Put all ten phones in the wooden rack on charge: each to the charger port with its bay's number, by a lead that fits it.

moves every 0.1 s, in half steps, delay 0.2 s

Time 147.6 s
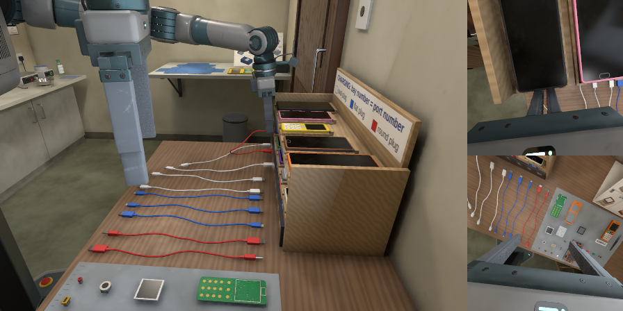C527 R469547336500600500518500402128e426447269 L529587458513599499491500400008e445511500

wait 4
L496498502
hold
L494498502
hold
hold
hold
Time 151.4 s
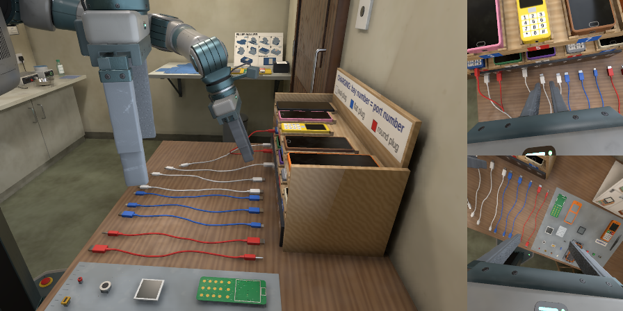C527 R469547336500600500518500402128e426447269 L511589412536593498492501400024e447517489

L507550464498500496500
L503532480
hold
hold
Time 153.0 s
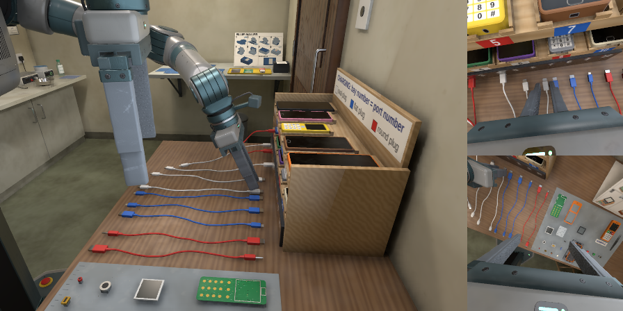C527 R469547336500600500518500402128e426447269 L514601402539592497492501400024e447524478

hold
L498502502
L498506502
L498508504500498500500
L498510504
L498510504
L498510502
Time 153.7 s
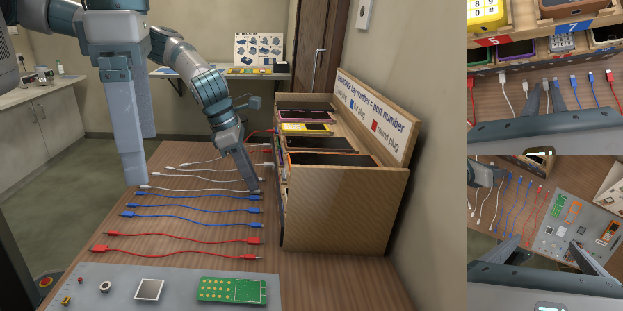C527 R469547336500600500518500402128e426447269 L514602402539592497492501400024e447525478

L496510502
L496508502
L496506502
L498504502
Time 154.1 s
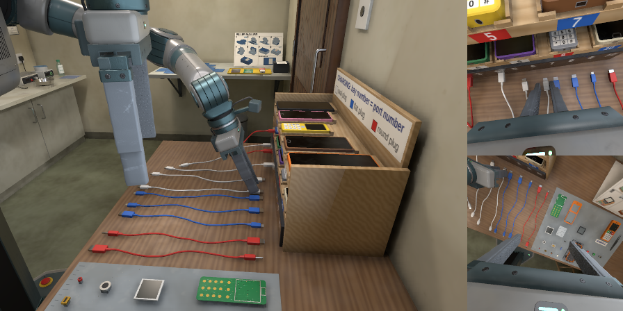C527 R469547336500600500518500402128e426447269 L514604402539592498493501400024e447526478

L498504502
L498502500
hold
hold
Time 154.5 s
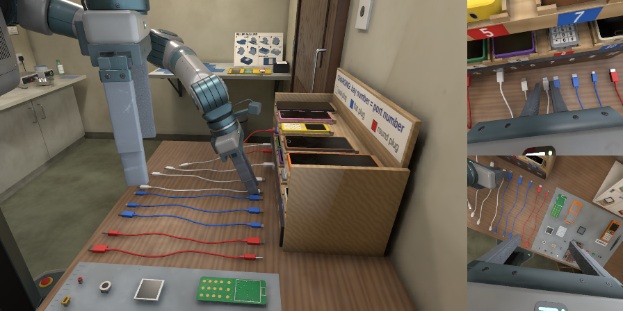C527 R469547336500600500518500402128e426447269 L514605402539592498493501400024e446527478

hold
L498498502500498500476
hold
hold
hold
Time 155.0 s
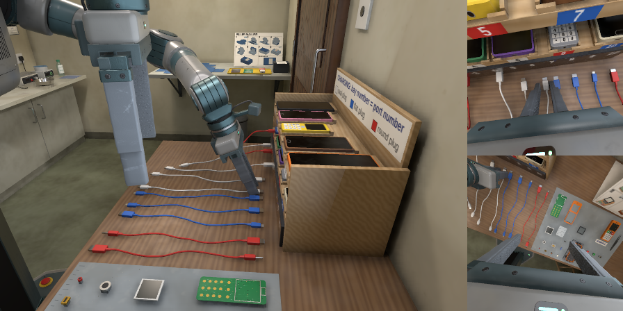C527 R469547336500600500518500402128e426447269 L514605402539592498493501400024e446527478

hold
hold
hold
hold
hold
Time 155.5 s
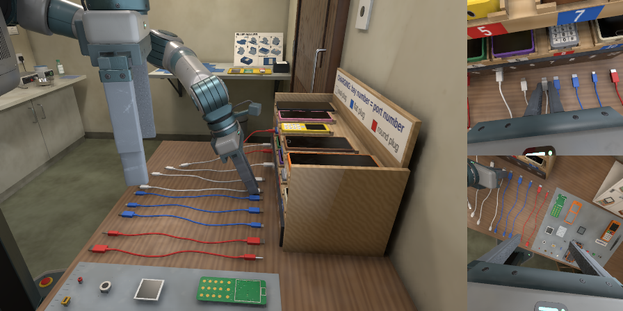C527 R469547336500600500518500402128e426447269 L514605402539592498493501400015e446527478

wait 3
L498490502
L500482502
L502474506
L505472510
L511478517500502498500
L516484521
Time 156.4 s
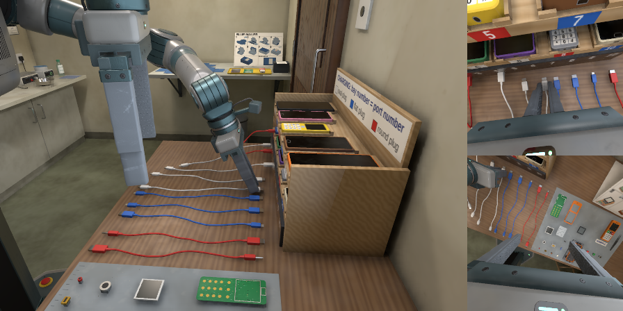C527 R469547336500600500518500402128e426447269 L514603403539592498493501400015e447526478

L522492524e501490508
L526494524
L525496518
L519498509
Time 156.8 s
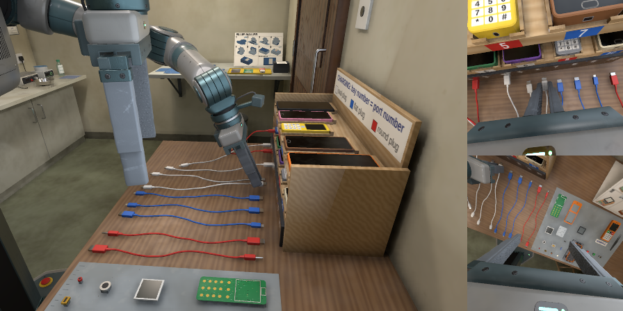C527 R469547336500600500518500402128e426447269 L516601405540592498493501400015e447524480

L512498503
hold
hold
L498498502498502498500
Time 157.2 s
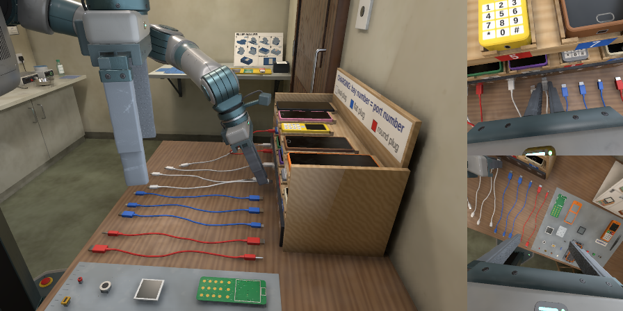C527 R469547336500600500518500402128e426447269 L520601407540592498493501400015e447523479

hold
hold
L498498502500500500500
hold
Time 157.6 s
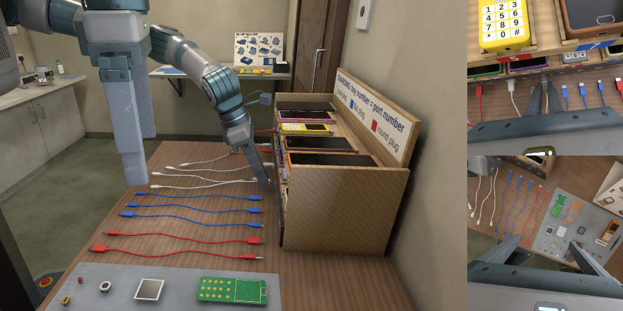C527 R469547336500600500518500402128e426447269 L520601407540591497492501400015e447524480

hold
hold
hold
hold
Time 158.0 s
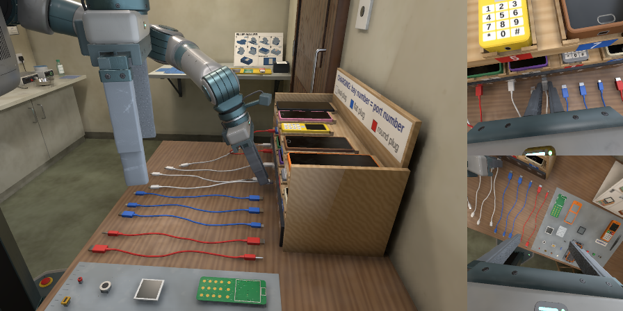C527 R469547336500600500518500402128e426447269 L520601407540591497492501400015e447524480

L498496502
L500496502
hold
L502498502
hold
L502496502
hold
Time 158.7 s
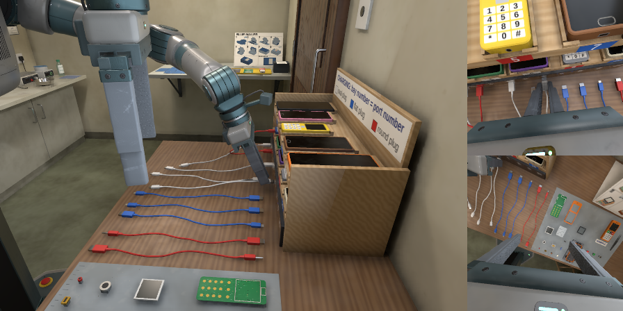C527 R469547336500600500518500402128e426447269 L521601407540591497492501400015e447524480

L502496502
L502498500
L504498500
hold
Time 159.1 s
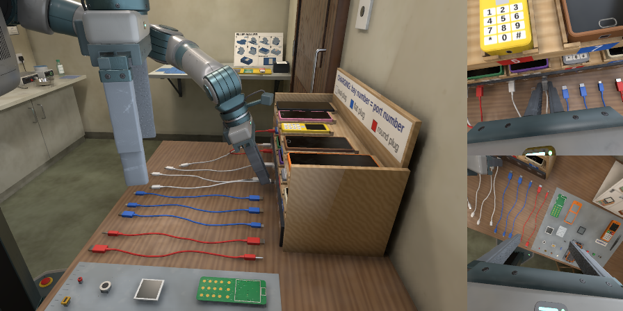C527 R469547336500600500518500402128e426447269 L521601407540592497492501400015e447524479

L504498500
hold
L504498502
L506496500
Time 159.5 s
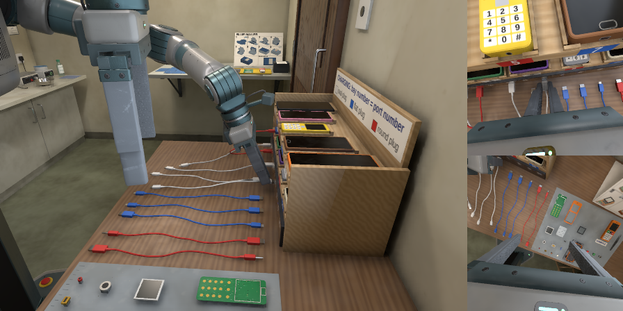C527 R469546336500600500518500402128e426447269 L522601407540592497492501400015e447524479

hold
L506496500
L508496501
hold
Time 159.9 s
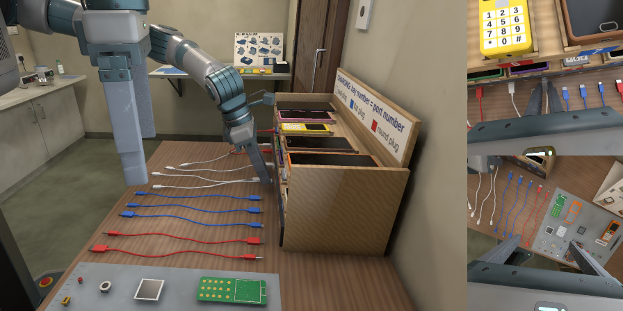C527 R469546336500600500518500402128e426447269 L522601407539592497492501400015e447523478

L508496501
L510498501
hold
L510498501
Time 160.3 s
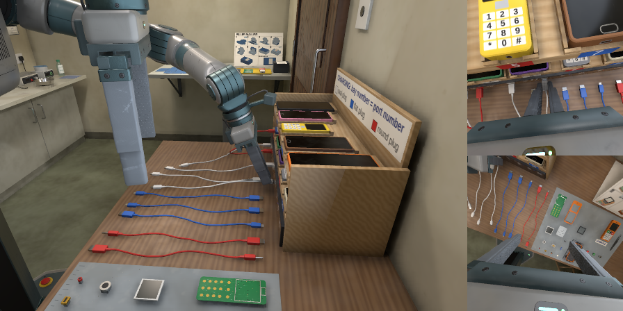C527 R469546336500600500518500402128e426447269 L522601407539592498492501400015e447523478

L508498501
L508498501
L508498503
L508498503
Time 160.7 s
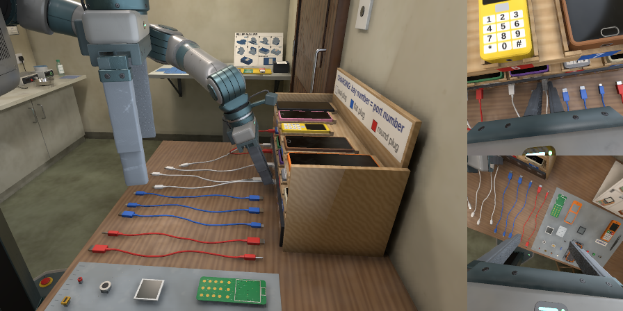C527 R469547336500600500518500402128e426447269 L523601407539592498492501400015e448523477

L510498503
hold
L500498502500500498500
hold
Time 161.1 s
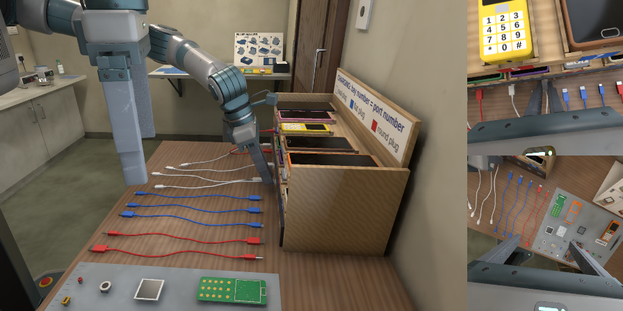C527 R469546336500600500518500402128e426447269 L523601407539592497492501400015e448523477

hold
hold
hold
hold
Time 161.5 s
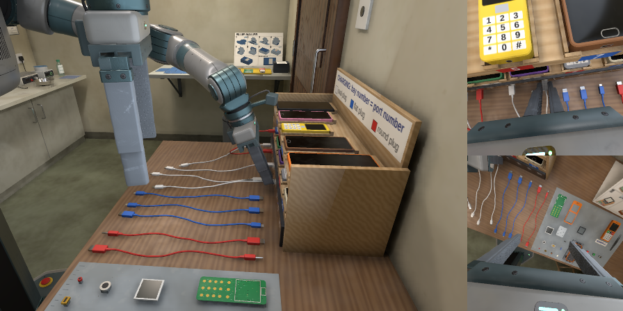C527 R469547336500600500518500402128e426447269 L523601407539592498492501400015e448523477

L498498502
L496498502
L494498502
L494498502500500498500
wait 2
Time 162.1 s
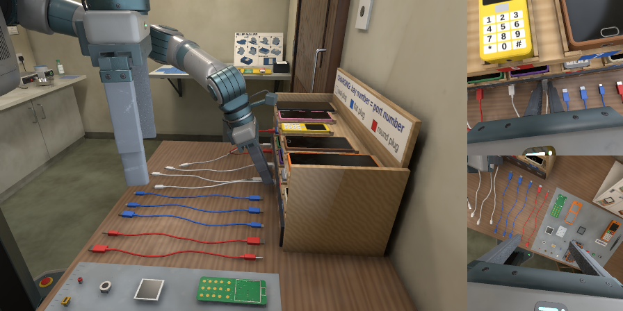C527 R469547336500600500518500402128e426447269 L523601407540592498492501400015e448524478

hold
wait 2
L494498502500500500514
L494498502500500500512
hold
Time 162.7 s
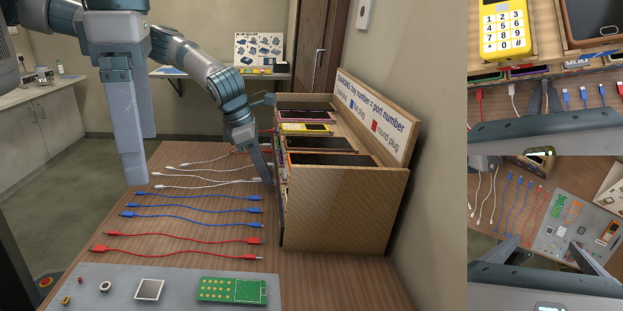C527 R469547336500600500518500402128e426447269 L523601407541591498492501400015e447524478

L496498502
hold
hold
L496484502
L494470502
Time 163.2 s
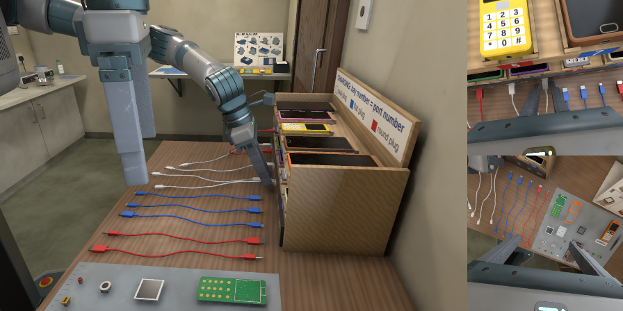C527 R469547336500600500518500402128e426447269 L523601407540591498492501400027e447524478

L490462499
L484464493
L476474478498500500500
L467482461498500498500
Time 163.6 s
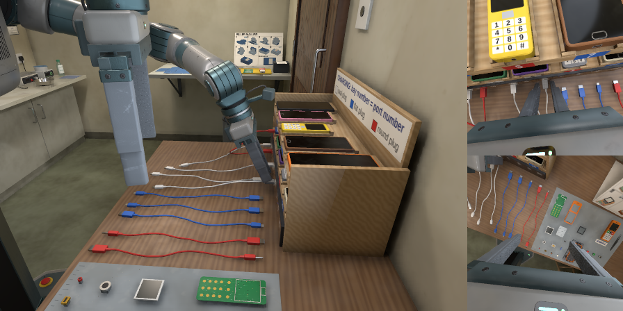C527 R469547336500600500518500402128e426447269 L522597407540591498492501400027e448522479

L462490449
L458496445
L461510453e500510470
L465522461500502498500
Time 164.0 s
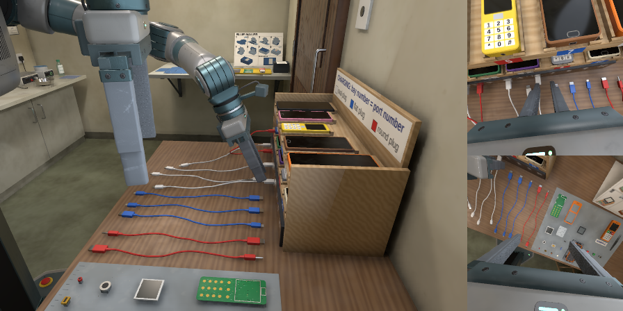C527 R469547336500600500518500402128e426447269 L517595401541591497492500400027e448522478

L472530474
L479530484
L486522493498502500500
hold
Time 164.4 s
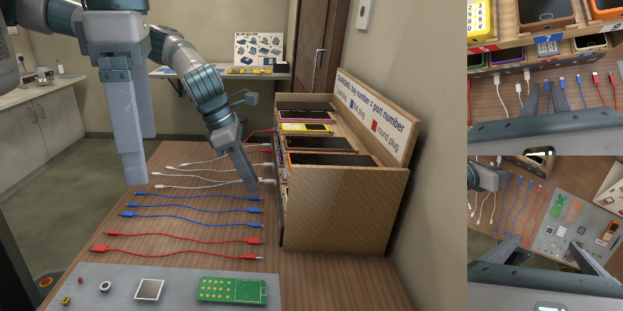C527 R469547336500600500518500402128e426447269 L512598395542591497491500400027e448524474

hold
hold
hold
L498500502
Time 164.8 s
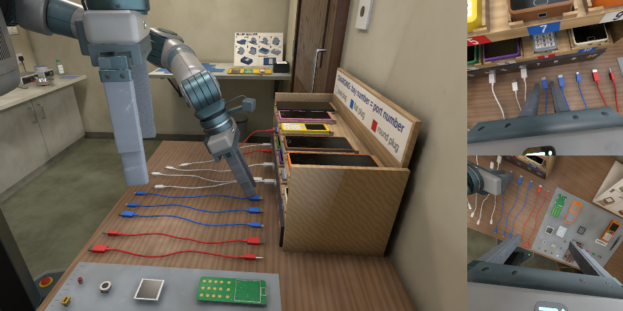C527 R469547336500600500518500402128e426447269 L511600394542591496491500400027e447526474

L502504502
L502510504
L504512502
L502512502500498500500
L502512502
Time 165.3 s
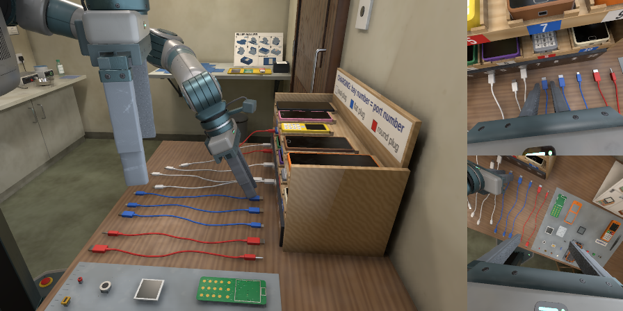C527 R469547336500600500518500402128e426447269 L512601394542591496491500400027e447526474

L500512502
L500512502
L500510502
L500508502
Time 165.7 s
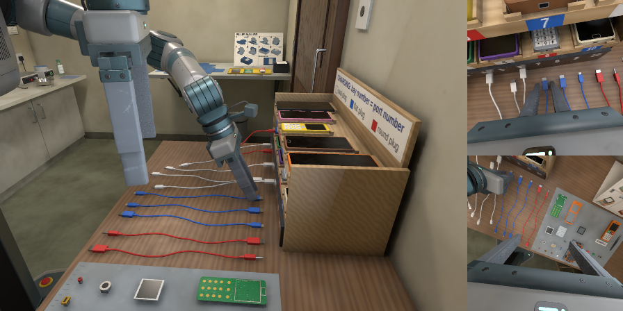C527 R469547336500600500518500402128e426447269 L512604394541591496491500400027e447527473

L498506500
L498504500
L498504500
hold
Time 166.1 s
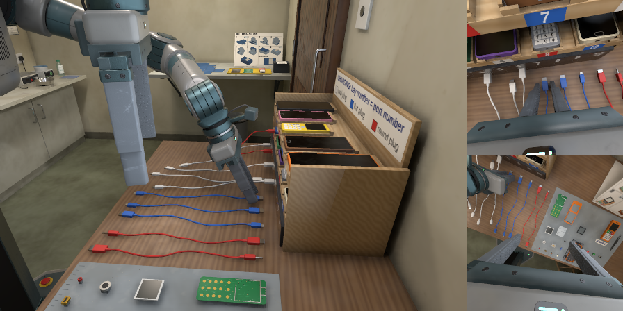C527 R469547336500600500518500402128e426447269 L513605394542591496492500400027e446529472

hold
L498498502
hold
hold
hold
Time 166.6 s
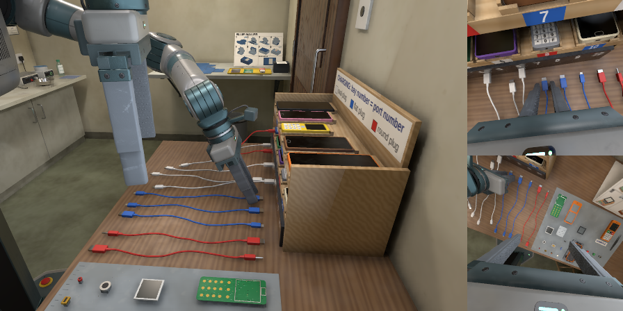C527 R469547336500600500518500402128e426447269 L513605394542591496492500400027e446529472

hold
hold
L498498502500500500473
hold
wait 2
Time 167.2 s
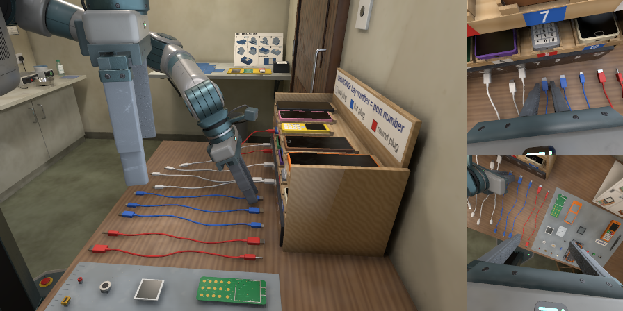C527 R469547336500600500518500402128e426447269 L513605394542591496492500400027e446529472

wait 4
L498488500
L500480500
L506472502
L512472505
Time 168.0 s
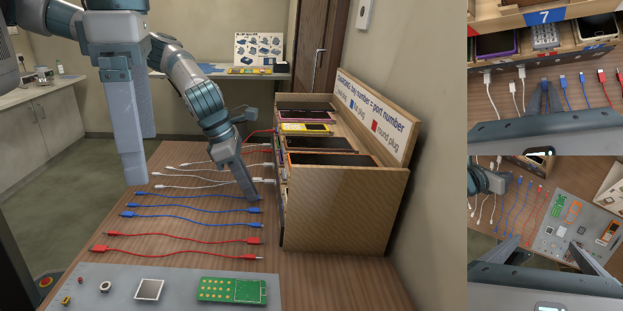C527 R469547336500600500518500402128e426447269 L513605394541591496492500400015e446529472

L523478508500500498500
L531488508500498498500
L532494506
L526496504
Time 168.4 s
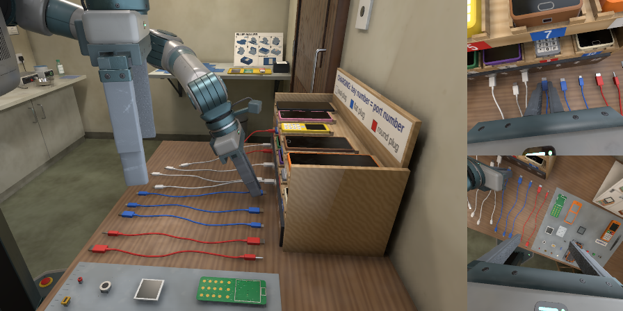C527 R469547336500600500518500402128e426447269 L515601395542591497492500400015e447527472

L514496501
hold
hold
L500498502
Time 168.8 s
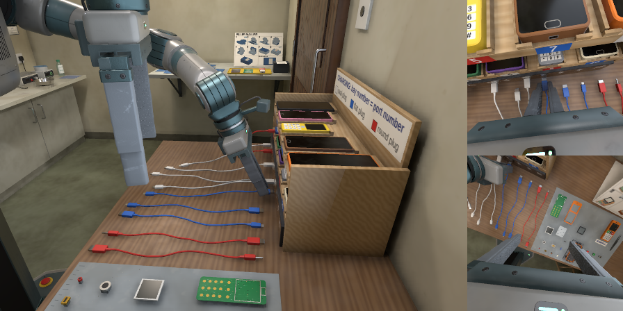C527 R469547336500600500518500402128e426447269 L519601395542591497492500400015e447526470

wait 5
L498498504
hold
L500498504
L500498502
L502496500
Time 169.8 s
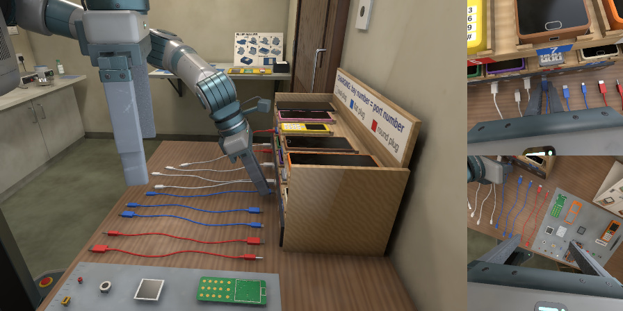C527 R469547336500600500518500402128e426447269 L520601395542591497492500400015e447526470

hold
L502498502
hold
hold
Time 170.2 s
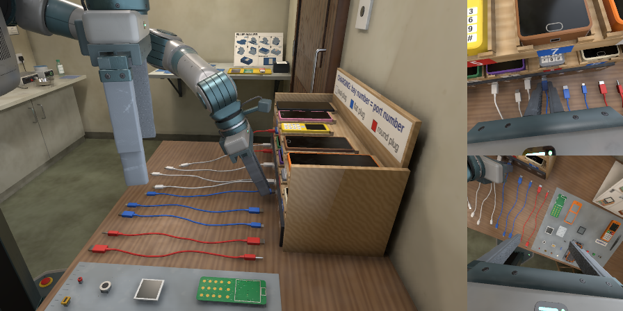C527 R469547336500600500518500402128e426447269 L520601395542591497492500400015e448526470

L502498502
hold
L504498502
L504498502
L506498500
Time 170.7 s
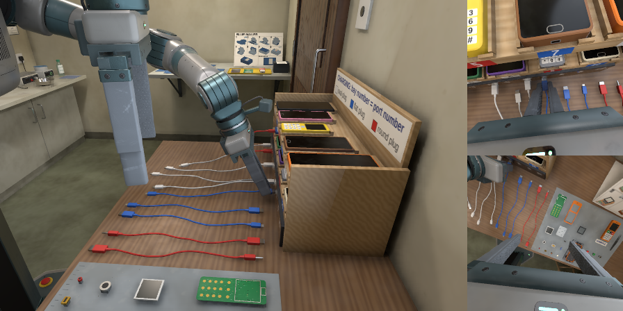C527 R469547336500600500518500402128e426447269 L521601395542591497492500400015e447526470

hold
L506498500
hold
L506498502
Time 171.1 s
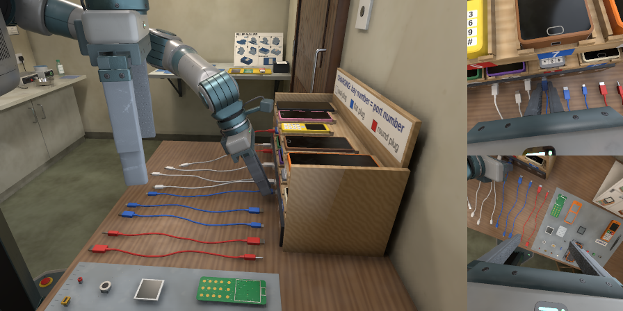C527 R469546336500600500518500402128e426447269 L521601395542591497492500400015e448526469

L508498503
L510498501
hold
L510498501
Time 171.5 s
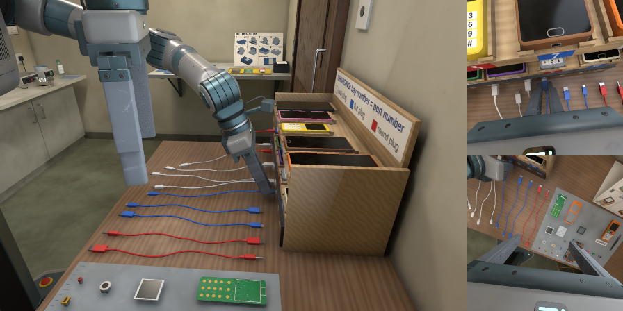C527 R469546336500600500518500402128e426447269 L521601395541591497492500400015e448526469

hold
L508498501
hold
L508498501
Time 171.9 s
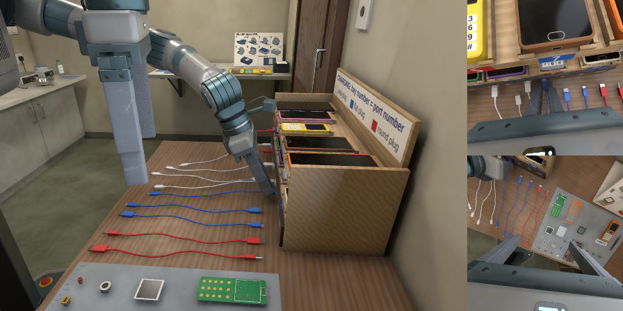C527 R469547336500600500518500402128e426447269 L522601395541591497492500400015e448526468

L508498501
L510498501
hold
L500498502500500498500
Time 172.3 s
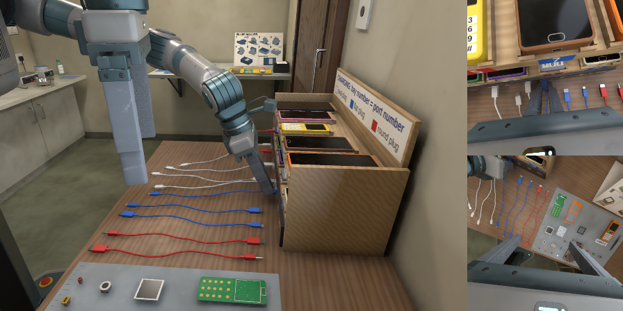C527 R469546336500600500518500402128e426447269 L522601395541591497492500400015e448526468

hold
hold
hold
hold
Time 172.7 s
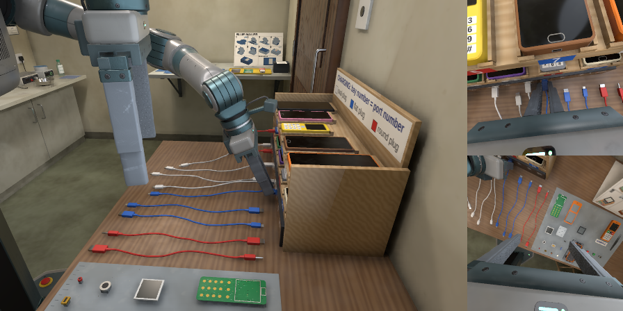C527 R469547336500600500518500402128e426448269 L522601395541591497492500400015e448526468

hold
L498498502498500498500
L496498502
hold
L494498504500500498500
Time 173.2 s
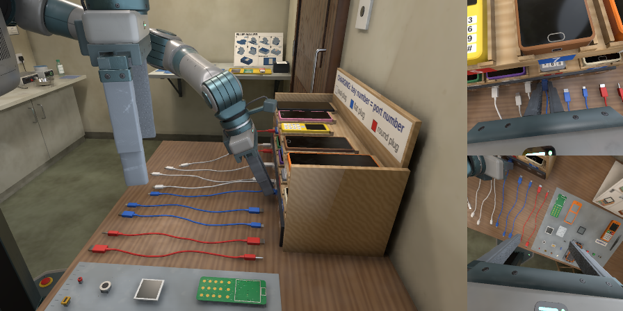C527 R469547336500600500518500402128e426447269 L522601395542591497492500400015e448526468

hold
hold
hold
hold
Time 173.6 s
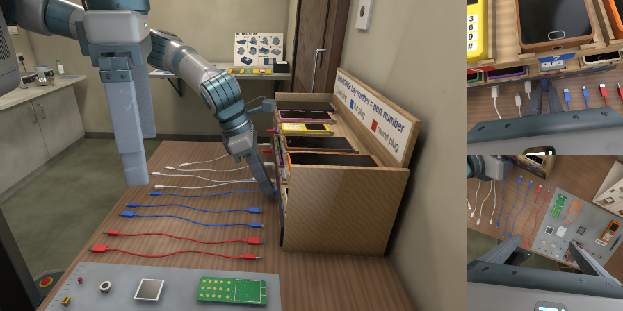C527 R469547336500600500518500402128e426447269 L522601395543590496492500400015e448526469

hold
L496496502500500500500
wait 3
L496496502500500500514
L496496502500500500512
hold
L498498502
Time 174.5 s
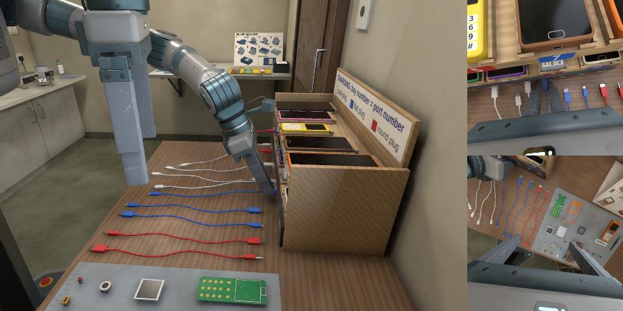C527 R469547336500600500518500402128e426447269 L522601395543590496492500400029e447526469

hold
hold
hold
L494484504
L492472503500498500500
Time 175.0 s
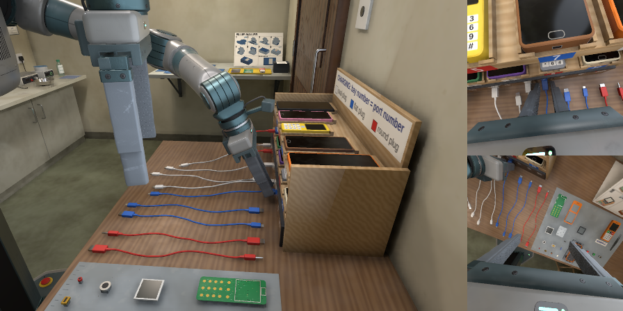C527 R469547336500600500518500402128e426447269 L522601395543590496492500400027e447526469

L486464501
L480466495
L470474476502500502500
L463482459
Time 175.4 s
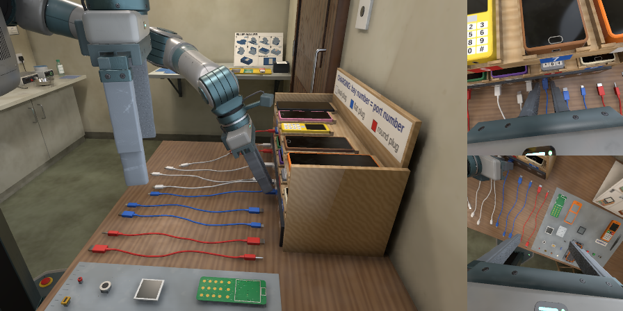C527 R469547336500600500518500402128e426447269 L521598395543590497492500400027e448525470

L456490447
L458494445
L460508451
L465520459
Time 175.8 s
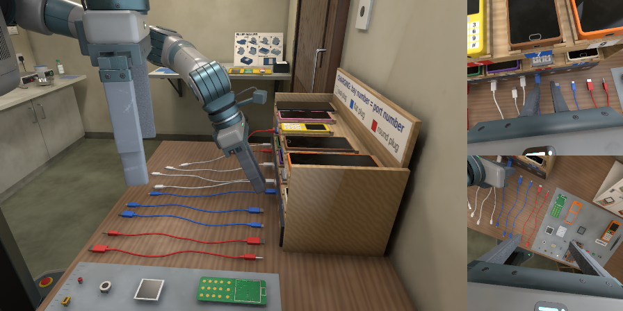C527 R469547336500600500518500402128e426447269 L516595389542591497492501400027e448524468

L472530472500502500500e496516474
L479530480
L489522491
hold
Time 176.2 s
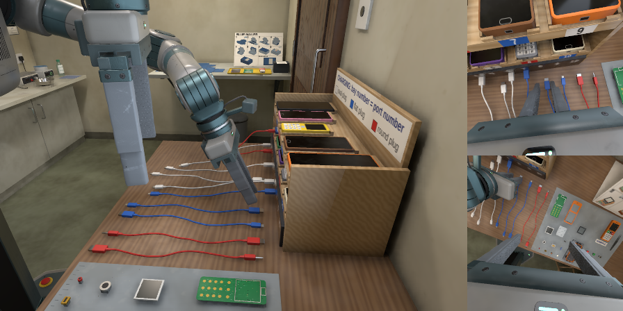C527 R469547336500600500518500402128e426447269 L511598383542591497492501400027e448526463

hold
hold
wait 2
L500502500
L502506500
